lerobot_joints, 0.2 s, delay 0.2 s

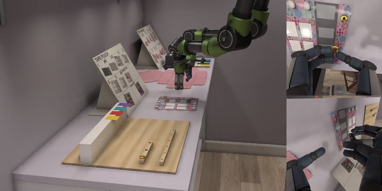R joints 11 5 82 4 -87 -104, 480 -197 80, -3 69 -72, -3 72 69, 40, tips 0 -29 130, 12 28 130, -12 28 131. L joints -31 10 73 32 -58 123, 473 -77 56, 0 1 -100, 22 -98 -1, 4, tips 0 12 129, 12 -13 131, -12 -6 129. Torso joints 777. Base. Camera -81 1583 562, 40 -87 -29, -91 -41 -3
{"right_j1.pos": 11.1, "right_j2.pos": 4.8, "right_j3.pos": 82.0, "right_j4.pos": 3.7, "right_j5.pos": -87.4, "right_j6.pos": -103.7, "right_grip.pos": 32, "right_thumb_x.pos": 0.0, "right_thumb_y.pos": -29.5, "right_thumb_z.pos": 129.6, "right_index_x.pos": 11.5, "right_index_y.pos": 27.8, "right_index_z.pos": 130.5, "right_middle_x.pos": -11.5, "right_middle_y.pos": 27.9, "right_middle_z.pos": 130.6, "left_j1.pos": -31.4, "left_j2.pos": 10.3, "left_j3.pos": 73.2, "left_j4.pos": 32.5, "left_j5.pos": -58.2, "left_j6.pos": 123.0, "left_grip.pos": 3, "left_thumb_x.pos": 0.0, "left_thumb_y.pos": 11.9, "left_thumb_z.pos": 128.8, "left_index_x.pos": 11.5, "left_index_y.pos": -13.5, "left_index_z.pos": 130.9, "left_middle_x.pos": -11.5, "left_middle_y.pos": -5.7, "left_middle_z.pos": 129.0, "t1.pos": 776.7, "forward.pos": 0.0, "left.pos": 0.0, "turn_left.pos": 0.0}

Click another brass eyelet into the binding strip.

{"right_j1.pos": 11.1, "right_j2.pos": 4.8, "right_j3.pos": 82.0, "right_j4.pos": 3.8, "right_j5.pos": -87.4, "right_j6.pos": -103.7, "right_grip.pos": 32, "right_thumb_x.pos": 0.0, "right_thumb_y.pos": -30.0, "right_thumb_z.pos": 129.6, "right_index_x.pos": 11.5, "right_index_y.pos": 28.1, "right_index_z.pos": 130.3, "right_middle_x.pos": -11.5, "right_middle_y.pos": 28.3, "right_middle_z.pos": 130.6, "left_j1.pos": -32.2, "left_j2.pos": 12.8, "left_j3.pos": 65.1, "left_j4.pos": 34.8, "left_j5.pos": -53.1, "left_j6.pos": 119.3, "left_grip.pos": 0, "left_thumb_x.pos": 0.0, "left_thumb_y.pos": 9.2, "left_thumb_z.pos": 127.1, "left_index_x.pos": 11.5, "left_index_y.pos": -9.3, "left_index_z.pos": 128.9, "left_middle_x.pos": -11.5, "left_middle_y.pos": -5.5, "left_middle_z.pos": 128.8, "t1.pos": 776.8, "forward.pos": 0.1, "left.pos": 0.0, "turn_left.pos": 0.0}
